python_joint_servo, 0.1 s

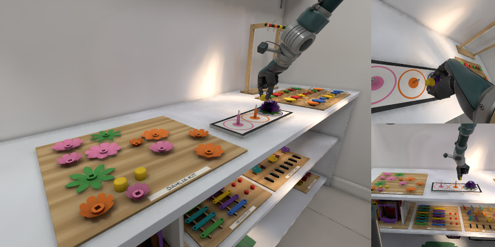R joints 62 104 -116 98 14 -21 105, 271 -611 103, 0 0 -100, 73 -69 0, 11, tips 15 29 124, 15 64 125, 7 45 63, -10 43 56, -22 42 51. Torso joints 813. Base. Camera 100 158 261, 54 -77 -35, -82 -57 -2
arm.servo_j([1.085, 1.819, -2.021, 1.713, 0.244, -0.372, 1.830])
arm.gripper.move(0.011)
arm.move_thumb(0.015, 0.029, 0.124)
arm.move_index(0.015, 0.064, 0.125)
arm.move_middle(0.007, 0.045, 0.063)
arm.move_ring(-0.010, 0.043, 0.056)
arm.move_little(-0.022, 0.042, 0.051)
torso.move(0.813)
base.move(0.000, 0.000, 0.000)

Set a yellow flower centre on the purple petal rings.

arm.servo_j([1.066, 1.800, -2.019, 1.580, 0.272, -0.259, 1.818])
arm.gripper.move(0.000)
arm.move_thumb(0.015, 0.037, 0.122)
arm.move_index(0.016, 0.056, 0.123)
arm.move_ring(-0.011, 0.044, 0.055)
arm.move_little(-0.021, 0.042, 0.051)
